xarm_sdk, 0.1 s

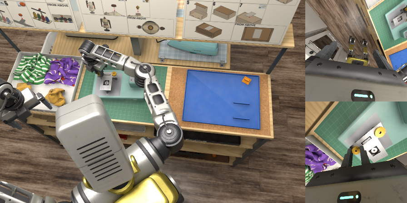R 597 -190 106, 0 1 -100, -93 -38 -1, 23. L 386 119 422, 0 0 -100, 0 -100 0, 110. Base. Camera -152 -64 1236, 36 -20 -91, -60 -80 -7
right.set_servo_cartesian([596.8, -189.7, 106.0, -179.6, 0.4, -67.7])
right.set_gripper_position(177)
left.set_servo_cartesian([386.4, 118.6, 421.8, 180.0, 0.0, 0.1])
left.set_gripper_position(850)
base.move(0.0, 0.0, 0.0)

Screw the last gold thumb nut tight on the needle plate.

right.set_servo_cartesian([596.3, -190.6, 106.1, -180.0, 0.7, -95.7])
right.set_gripper_position(123)
left.set_servo_cartesian([386.3, 118.3, 421.9, 180.0, -0.1, 0.1])
base.move(-0.2, 0.0, 0.0)
